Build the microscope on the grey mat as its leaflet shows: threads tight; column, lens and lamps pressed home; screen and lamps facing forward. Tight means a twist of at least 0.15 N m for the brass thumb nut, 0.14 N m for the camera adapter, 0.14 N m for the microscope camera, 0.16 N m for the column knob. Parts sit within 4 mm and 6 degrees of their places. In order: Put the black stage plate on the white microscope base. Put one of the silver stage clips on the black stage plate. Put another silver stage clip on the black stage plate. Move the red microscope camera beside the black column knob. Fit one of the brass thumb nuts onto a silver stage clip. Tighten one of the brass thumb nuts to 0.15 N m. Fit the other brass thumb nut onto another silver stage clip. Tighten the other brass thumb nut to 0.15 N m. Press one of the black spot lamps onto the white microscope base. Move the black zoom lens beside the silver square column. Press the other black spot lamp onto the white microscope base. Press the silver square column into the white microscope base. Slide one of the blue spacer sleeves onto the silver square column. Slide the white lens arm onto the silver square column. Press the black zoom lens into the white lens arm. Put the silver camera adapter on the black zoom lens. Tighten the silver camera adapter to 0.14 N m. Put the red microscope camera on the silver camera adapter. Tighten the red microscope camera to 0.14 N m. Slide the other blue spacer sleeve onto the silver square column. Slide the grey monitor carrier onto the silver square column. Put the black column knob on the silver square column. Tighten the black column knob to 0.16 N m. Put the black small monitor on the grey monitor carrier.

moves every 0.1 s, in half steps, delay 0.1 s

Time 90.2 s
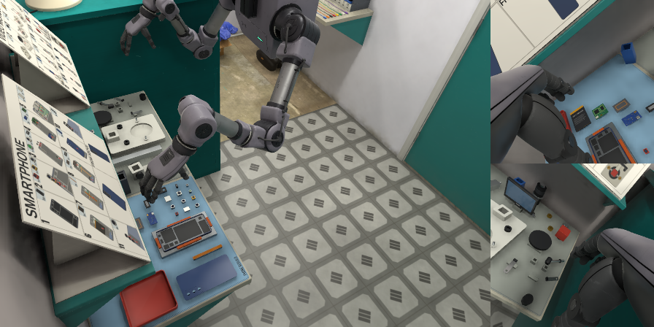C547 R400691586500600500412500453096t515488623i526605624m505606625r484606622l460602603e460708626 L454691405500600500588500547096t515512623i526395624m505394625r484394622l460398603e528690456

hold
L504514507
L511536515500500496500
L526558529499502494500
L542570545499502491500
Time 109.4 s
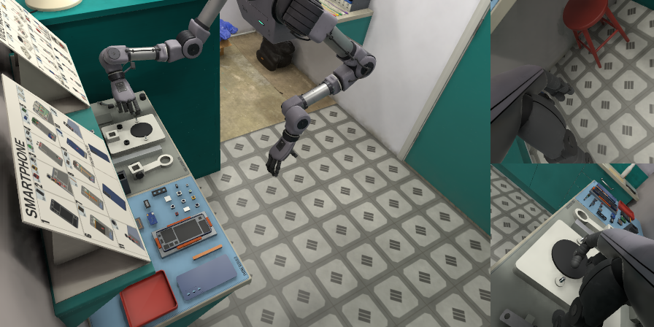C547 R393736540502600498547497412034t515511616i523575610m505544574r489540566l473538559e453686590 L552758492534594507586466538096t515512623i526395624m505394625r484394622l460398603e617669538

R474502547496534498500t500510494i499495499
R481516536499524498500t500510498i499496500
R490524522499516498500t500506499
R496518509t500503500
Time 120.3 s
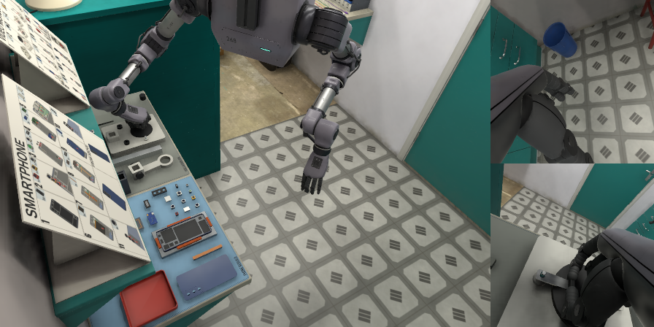C547 R404746525499599511596498528002t515534608i522556609m505545562r488543556l472540551e419680577 L580758473524594525549466580096t515512623i526395624m505394625r484394622l460398603e606669547

hold
R500496500
R500492500
R498490501
R500490500
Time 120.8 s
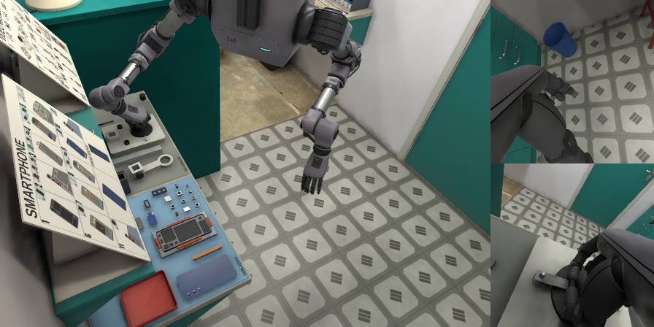C547 R404744525498599511596498528002t515534608i522556609m505545562r488543556l472540551e418678578 L580758473524594525549466580096t515512623i526395624m505394625r484394622l460398603e606669547

R500490500
R500490500
hold
R500498500
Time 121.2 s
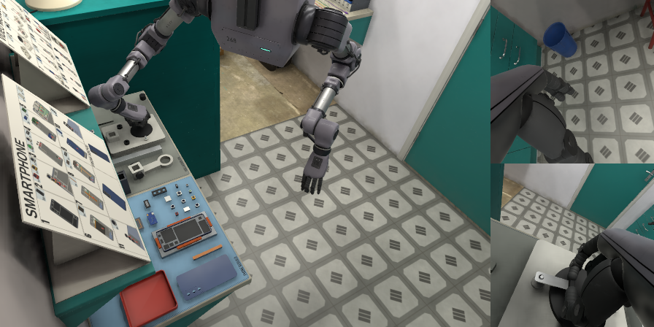C547 R404742525498599511596498528002t515534608i522556609m505545562r488543556l472540551e417677579 L579758473524594525549466580096t515512623i526395624m505394625r484394622l460398603e606669547

hold
hold
R498478501
R505456501498500501500
R535458505498494508500
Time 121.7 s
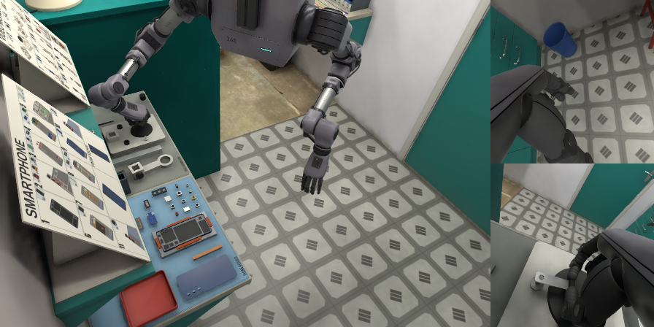C547 R404739525498599511596499528002t515534608i522556609m505545562r488543556l472540551e413671581 L580758472524594525549466580096t515512623i526395624m505394625r484394622l460398603e606669547

R564464507500490512500
R552446498501490506500
R515424489502492499500
R499430487501494497500
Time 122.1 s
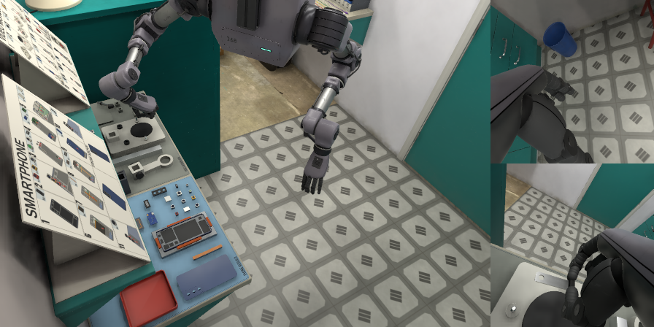C547 R414728525492599510594504534002t515534608i522556609m505545562r488543556l472540551e407662585 L580758473524594525549466580096t515512623i526395624m505394625r484394622l460398603e606669547

R508452493502496499500
R512480497
R504494500
hold
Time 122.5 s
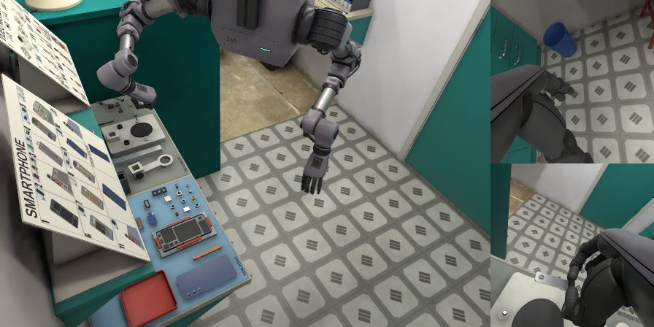C547 R415719524492599511593504537002t515534608i522556609m505545562r488543556l472540551e402655584 L580758473524594525549466580096t515512623i526395624m505394625r484394622l460398603e606669547

hold
R500502500
R499510498e500510500 L500510500e500510500
R499526498e499524498 L500526500e500526500
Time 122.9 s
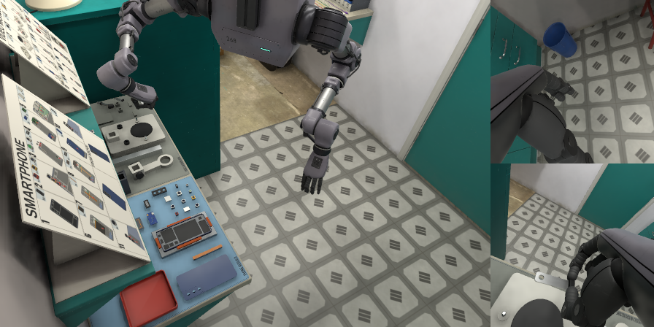C547 R415719524492599511593504537002t515534608i522556609m505545562r488543556l472540551e402656584 L580758473524594525549466580096t515512623i526395624m505394625r484394622l460398603e606670547

R500540500e500542500 L500540500e500540500
R500548500e507554500 L500548500e497544499
R500550500e512560500 L500552500e497546499
R500544500e504546500 L500542500e500542500
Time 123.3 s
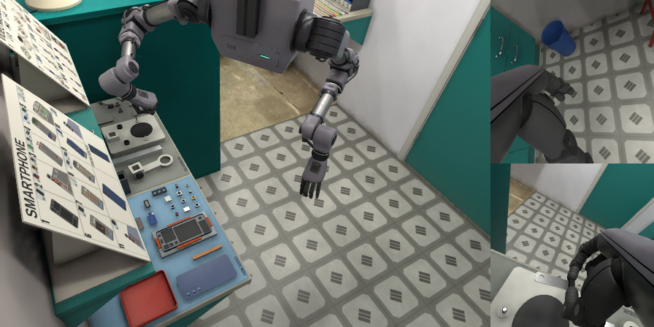C547 R415729524492599511593503537002t515534608i522556609m505545562r488543556l472540551e404667584 L579768473524594525549466580096t515512623i526395624m505394625r484394622l460398603e605679547

R500532500e486520499 L500530500e504536502
L500512500
hold
hold
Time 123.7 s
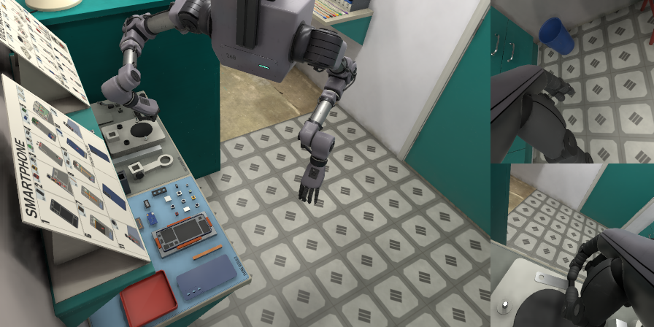C547 R414734524492599511593504537002t515534608i522556609m505545562r488543556l472540551e402669584 L579773473524594525549466580096t515512623i526395624m505394625r484394622l460398603e606684547

hold
hold
R492498498
R486498496503502501500
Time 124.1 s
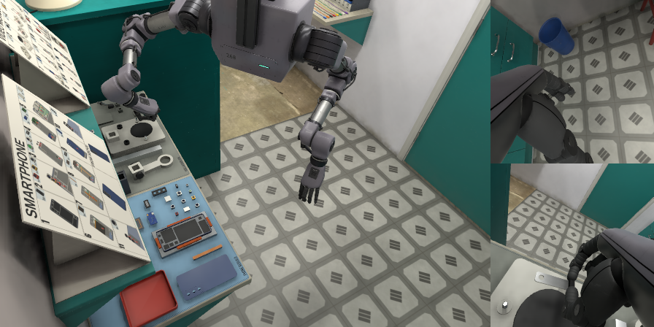C547 R414734524492599511593504537002t515534608i522556609m505545562r488543556l472540551e402669584 L580773473524594525549466580096t515512623i526395624m505394625r484394622l460398603e606684547

R482516505504506502500
R479534516504510502500
R460522511503512498500
R442500496505512493500
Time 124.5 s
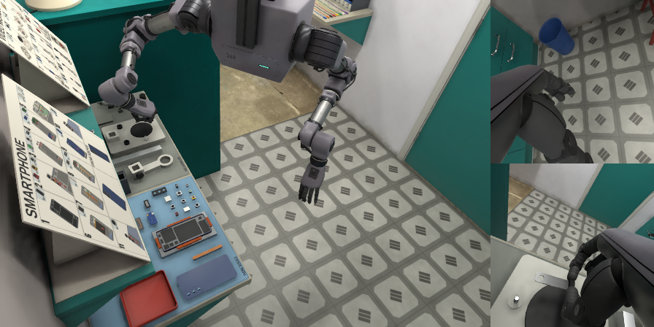C547 R410738526492599514595503532002t515534608i522556609m505545562r488543556l472540551e402670584 L580773473524594525549466580096t515512623i526395624m505394625r484394622l460398603e606684547

R453506490503508494500
R484524496
R504522502
R503508501
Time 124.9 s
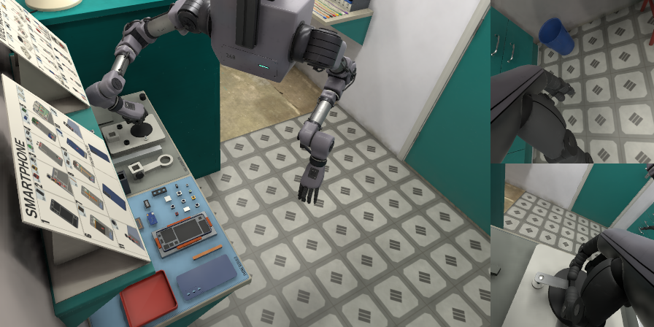C547 R403741525497599516596499527002t515534608i522556609m505545562r488543556l472540551e404676581 L580773473524594525549466580096t515512623i526395624m505394625r484394622l460398603e606684547

hold
hold
R505506501
R506512503
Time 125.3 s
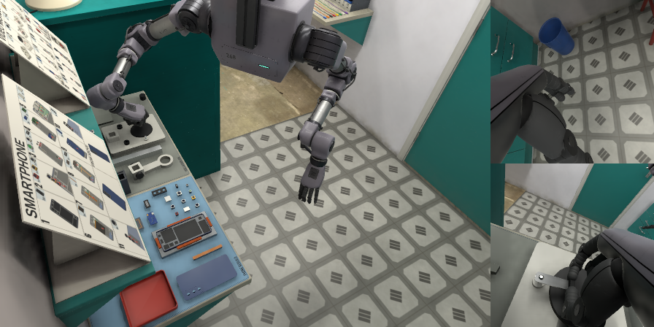C547 R403741525496599516596499527002t515534608i522556609m505545562r488543556l472540551e405677581 L579773473524594525549466580096t515512623i526395624m505394625r484394622l460398603e606684547

R505512501
R505510501
R503506501
R501504502
